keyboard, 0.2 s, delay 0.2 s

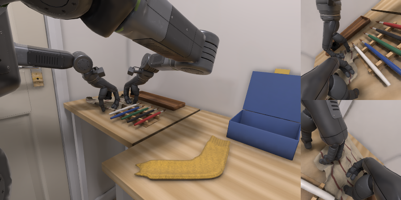R -83 258 777, 0 100 1, -77 0 64, 20, tips 16 29 125, 24 63 125, 7 64 125, -10 40 66, -22 39 59. L -174 258 692, -2 100 -2, -68 -3 -74, 38, tips 15 -20 125, 24 -74 125, 6 -73 125, -10 -40 66, -22 -39 60. Base. Camera 273, 1 30 95, 100 -3 0

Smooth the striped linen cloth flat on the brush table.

R> a5 r1 w13 x1 index -1 1 1 L> a11 s11 x1 index -1 0 0
